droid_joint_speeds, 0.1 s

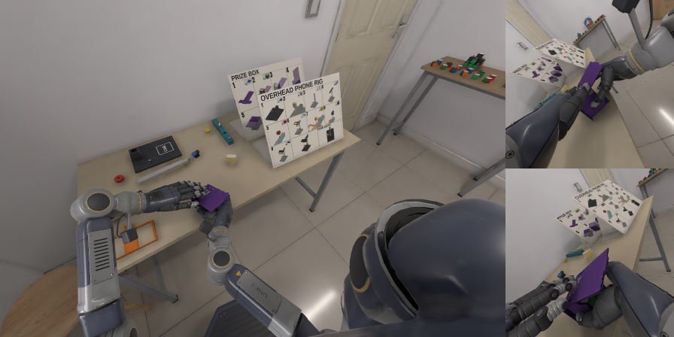R joints 41 -18 -75 93 -89 -46 157, 478 -6 42, 85 44 -31, 46 -89 0, 63, tips 15 11 124, 24 89 125, 7 89 125, -10 41 61, -22 40 55. L joints 20 23 -21 94 52 -93 -57, 466 85 46, 5 -17 -98, -30 94 -18, 28, tips 55 -104 74, 27 -142 99, 4 -153 102, -18 -145 97, -40 -123 85. Torso joints 505. Base. Camera 105 -28 603, 61 -24 -75, -36 -93 0

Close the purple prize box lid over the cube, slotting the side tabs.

[0.00, 0.00, 0.00, 0.00, 0.00, 0.00, 0.00, 0.36, 0.000, 0.000, 0.000, 0.000, 0.000, 0.000, 0.000, 0.000, 0.000, 0.000, 0.000, 0.000, 0.000, 0.000, 0.000, -0.01, -0.05, -0.01, -0.02, -0.03, 0.05, -0.03, 0.71, 0.000, 0.000, 0.000, 0.000, -0.009, -0.015, 0.000, 0.000, 0.000, 0.000, 0.000, 0.000, 0.000, 0.000, 0.000, 0.000, 0.000, 0.000, 0.00]
